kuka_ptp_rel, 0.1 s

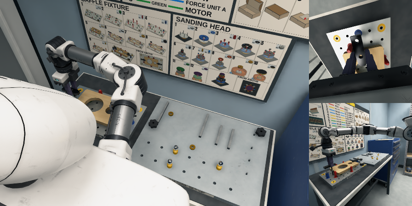R joints -8 100 -98 75 -78 85 -8, 672 433 115, 0 0 -100, 100 0 0, 24. Torso joints 557. Base. Camera 97 -208 887, 62 27 -74, 39 -92 0

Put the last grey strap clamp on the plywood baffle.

PTP_REL {A1 0.00, A2 -0.15, A3 -0.12, A4 0.04, A5 -0.11, A6 -0.16, A7 0.03}
GRIP(10.8)
